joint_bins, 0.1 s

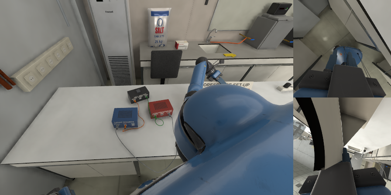R joints 64 57 50 -57 -100 -141, 191 -869 311, -75 -35 -55, 64 -58 -50, 7. L joints -3 -15 139 0 -111 3, 354 202 115, 22 -1 -98, 0 -100 1, 31. Torso joints 782. Base. Head -42 46. Camera 92 -52 809, 52 -47 -72, -67 -74 0

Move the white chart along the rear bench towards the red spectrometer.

128 128 128 128 128 128 1 128 128 128 128 128 128 84 128 133 134 128 128 128
